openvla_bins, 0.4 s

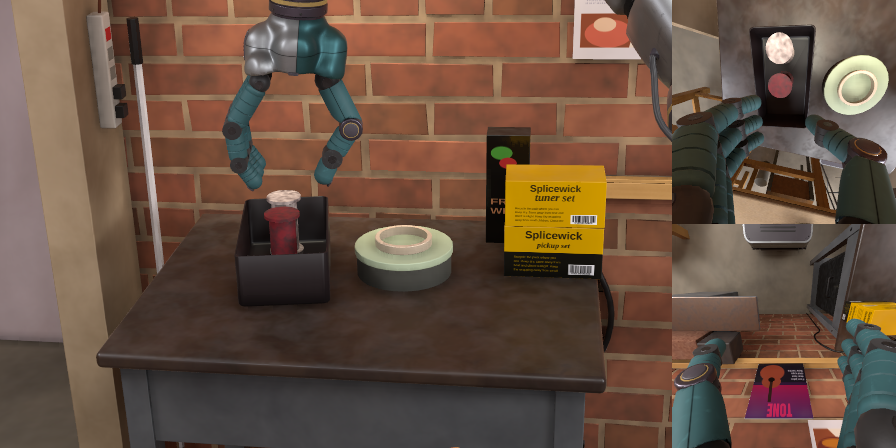R 642 -198 1613, 5 93 37, -98 -2 18, 202, tips 0 -119 232, 37 116 235, 0 116 235, -37 116 235. L -70 -88 1688, -7 91 40, 100 6 2, 75, tips 0 53 232, 37 -50 235, 0 -51 235, -37 -50 235. Camera 1690, -4 -92 -38

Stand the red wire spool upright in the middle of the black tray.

128 128 128 128 128 128 255 128 128 128 128 128 128 128 128 128 128 128 128 141 120 103 128 128 128 96 128 128 128 128 128 128 128 128 128 128 128 128
